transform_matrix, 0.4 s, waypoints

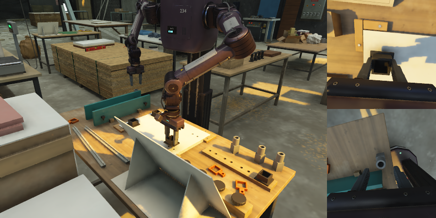R 94 -374 127, 0 1 -100, -97 26 0, 56. L 420 199 62, -1 0 -100, -13 -99 0, 41. Base. Camera 1128 744 625, -70 -58 -42, -65 76 1
right matrix: -0.258 -0.966 0.001 0.094 -0.966 0.258 0.006 -0.374 -0.006 0.001 -1.000 0.127; gripper: 0.056
left matrix: 0.992 -0.129 -0.005 0.420 -0.129 -0.992 -0.001 0.199 -0.005 0.002 -1.000 0.062; gripper: 0.041
base: 0.000 0.000 0.000

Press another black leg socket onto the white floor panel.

right matrix: -0.258 -0.966 0.000 0.094 -0.966 0.258 0.006 -0.374 -0.006 0.001 -1.000 0.127
left matrix: 0.992 -0.128 0.000 0.423 -0.128 -0.992 -0.003 0.199 0.001 0.003 -1.000 0.041; gripper: 0.031
